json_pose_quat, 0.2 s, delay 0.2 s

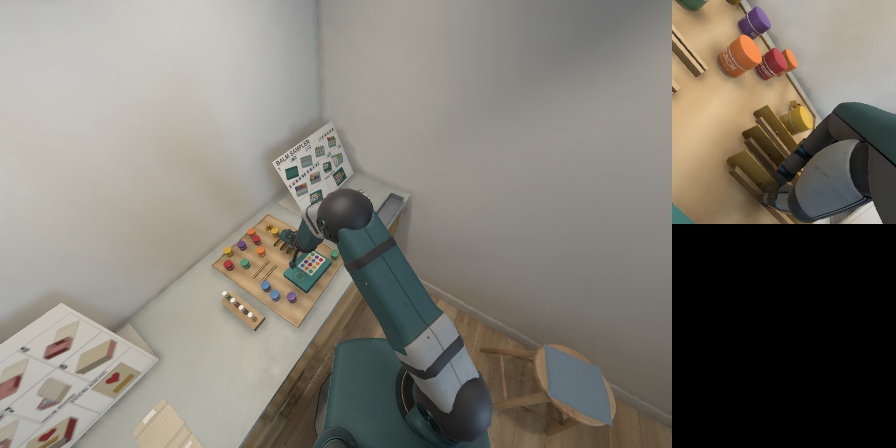R 507 446 30, 29 -2 -96, 47 88 12, 0, tips 15 41 124, 16 54 125, 7 44 71. Base. Head 9 51. Camera 15 185 815, 62 10 -78, 16 -99 0
{"arm": {"position": [0.507, 0.446, 0.030], "rotation": [0.145, 0.248, 0.957, 0.027], "gripper": 0.000, "thumb": [0.015, 0.041, 0.124], "index": [0.016, 0.054, 0.125], "middle": [0.007, 0.044, 0.071]}, "base": [0.000, 0.000, 0.000], "head": [0.159, 0.890]}

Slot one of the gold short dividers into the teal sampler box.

{"arm": {"position": [0.507, 0.446, 0.088], "rotation": [0.144, 0.253, 0.956, 0.030], "thumb": [0.016, 0.046, 0.123], "index": [0.017, 0.050, 0.124], "middle": [0.007, 0.044, 0.068]}}
